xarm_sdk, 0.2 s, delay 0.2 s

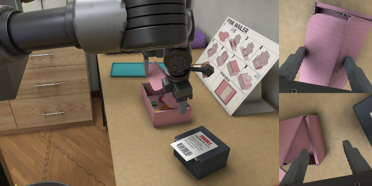R 585 -148 140, 21 28 -94, 0 -96 -28, 60. L 571 44 154, 0 0 -100, 100 -3 0, 70. Base. Camera 305 -772 585, 20 83 -52, 97 -24 0
right.set_servo_cartesian([585.3, -148.1, 140.3, -163.3, -11.5, -3.3])
right.set_gripper_position(466)
left.set_servo_cartesian([571.4, 43.9, 154.2, -180.0, 0.0, 88.1])
left.set_gripper_position(540)
base.move(0.0, 0.0, 0.0)

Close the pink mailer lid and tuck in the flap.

right.set_servo_cartesian([672.7, -126.8, 109.7, -159.6, -1.3, -2.0])
left.set_servo_cartesian([566.6, 45.7, 142.1, -179.9, 0.1, 88.1])
left.set_gripper_position(538)
base.move(0.1, 0.0, 0.0)
